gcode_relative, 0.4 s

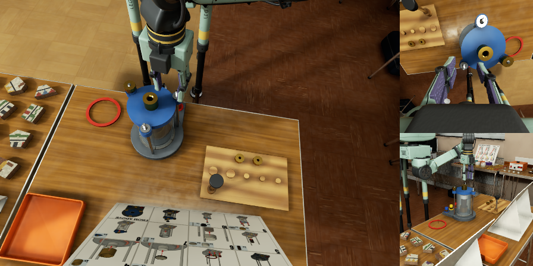R 571 74 1030, 0 0 -100, -20 -98 -1, 46. Base. Camera 883 134 1457, -43 4 -90, -8 99 8

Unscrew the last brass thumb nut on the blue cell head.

G91 G1 X-13.8 Y-56.6 Z1.1 A0.2 B0.0 C-16.5 S45.5
